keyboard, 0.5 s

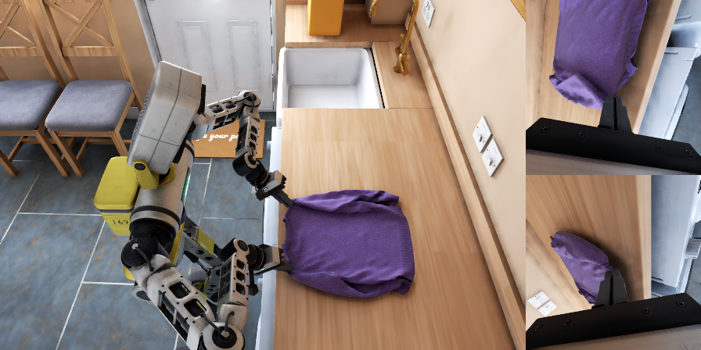R 27 1057 515, 67 73 14, -74 67 4, 2. L 39 1057 753, 65 73 -21, -74 67 4, 2. Base. Camera 1998, -3 77 64, 100 4 0

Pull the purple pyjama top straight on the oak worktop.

R> a3 f3 w1 L> a3 f2 w1
